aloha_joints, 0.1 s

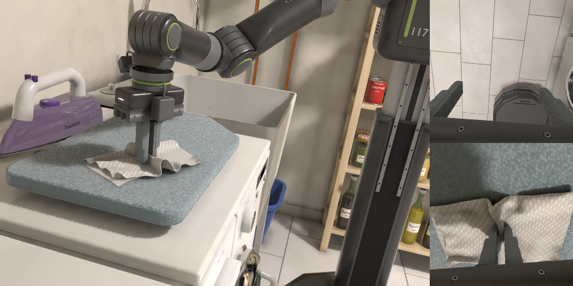R joints 32 43 65 39 -102 110, 555 -516 59, 0 0 -100, -87 49 0, 8. L joints 47 11 66 13 -112 8, 641 234 82, 0 0 -100, 0 -100 0, 110. Torso joints 770. Camera 1178 -245 334, -92 -22 -33, -28 95 11
[0.820, 0.184, 1.151, 0.219, -1.949, 0.132, 1.00, 0.560, 0.750, 1.142, 0.677, -1.783, 1.928, 0.07, 0.770]

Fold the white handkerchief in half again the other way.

[0.821, 0.184, 1.149, 0.219, -1.948, 0.132, 1.00, 0.558, 0.748, 1.138, 0.676, -1.779, 1.926, 0.05, 0.770]
